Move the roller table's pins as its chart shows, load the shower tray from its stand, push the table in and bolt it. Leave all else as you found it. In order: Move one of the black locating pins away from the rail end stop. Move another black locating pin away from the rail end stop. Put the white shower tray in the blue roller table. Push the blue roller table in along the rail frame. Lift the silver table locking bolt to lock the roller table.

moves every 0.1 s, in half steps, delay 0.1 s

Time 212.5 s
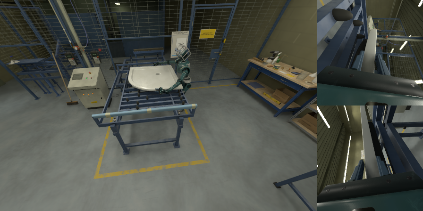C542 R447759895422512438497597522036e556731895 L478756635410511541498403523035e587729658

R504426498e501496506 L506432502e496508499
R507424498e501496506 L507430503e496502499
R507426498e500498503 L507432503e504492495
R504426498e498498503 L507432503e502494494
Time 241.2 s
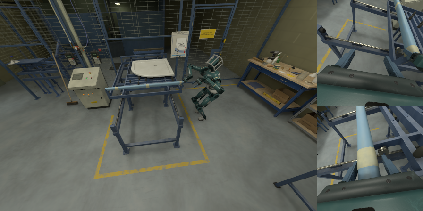C542 R593757686419558490488500599062e648707765 L633734628419558490488499599085e718723573

R500500500500500500460
R499500504500502500460
R499500504500500500490
R499500504500500500490
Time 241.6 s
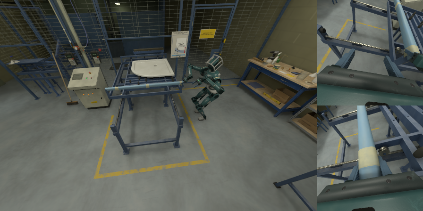C542 R593757686419558490488500599044e648707764 L633734627419558491488499599085e718723573

R501500506500502500490
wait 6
L500498503
hold
hold
hold
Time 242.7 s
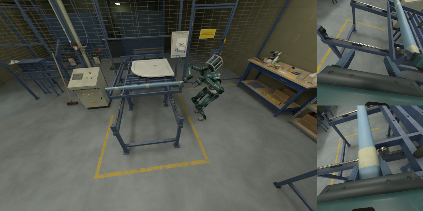C542 R593757686419558490487500599044e648707764 L633734628419558491488499599085e718722573

R498500512
R498498519497504500500
R498498529
R496498540
R495498557
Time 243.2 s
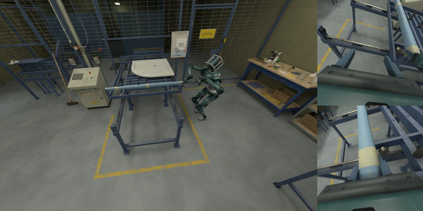C542 R593757686419558490487500599044e648707765 L633734627419558491488499599085e718722573

R494498572e509494559
R491498588e512496571
R490498599e516498582
R489498609e522500591
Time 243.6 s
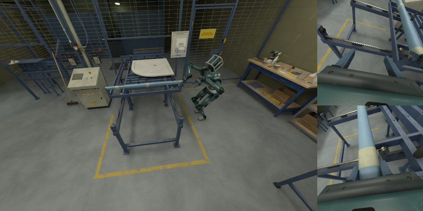C542 R592757693419558490487500599044e649707772 L633734626419558491488499599085e718722572

R487498615e528504596
R488498618e534508599
R489498619e539512598
R489498617e545512595
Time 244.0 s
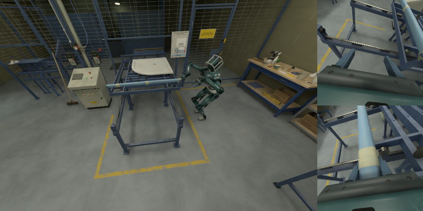C542 R589756715419557490487499599044e654707790 L632734627419558491488499599085e718723573

R490500612e548514587
R492500606e550516578
R492500603e552518572
R491500601e554520566
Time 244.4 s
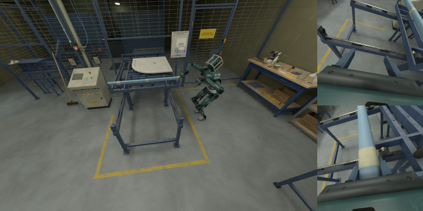C542 R586756738419557490487499599044e664710808 L632734628419558491488499599085e718722573

R491500601e557522563
R490500602e556526558
R490500605e557522551
R489500609e558522546
